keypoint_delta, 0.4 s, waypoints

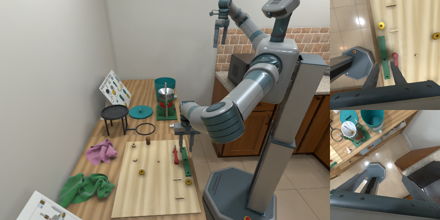R 392 256 1363, 0 100 0, 63 0 78, 128. L 106 683 732, 0 100 0, -100 0 -5, 41. Base. Camera 771, -1 51 86, 100 1 0

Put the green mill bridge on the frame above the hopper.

R500500501 L502566492498500502498501502 B500500500
